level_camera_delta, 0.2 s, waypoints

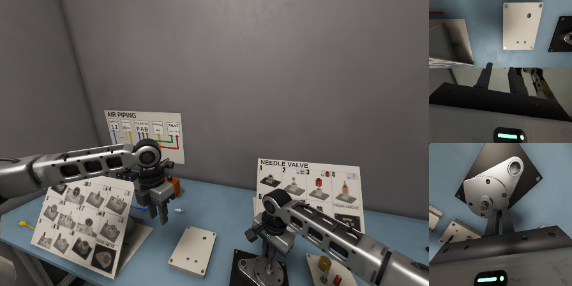R 173 493 318, 0 100 0, -64 0 77, 9. L -168 350 334, 0 100 0, 87 0 -49, 35. Base. Camera 563, 0 33 94, 100 0 0

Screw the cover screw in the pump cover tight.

R500500500500556500491 L500500500500500500499 B500500500
